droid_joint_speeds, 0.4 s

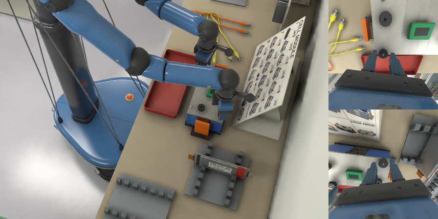R joints -4 34 62 0 -96 166, 632 -175 138, 0 0 -100, 31 -95 0, 37. L joints -26 21 83 0 -104 -166, 514 6 138, 0 0 -100, -20 -98 0, 37. Torso joints 802. Base. Camera 704 -1035 1677, -16 46 -87, 95 31 -2

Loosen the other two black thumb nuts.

[0.00, 0.00, -0.12, 0.00, 0.12, 0.00, 0.61, 0.00, -0.01, -0.10, 0.00, 0.11, 0.00, 0.61, 0.000, 0.000, 0.000, 0.000]
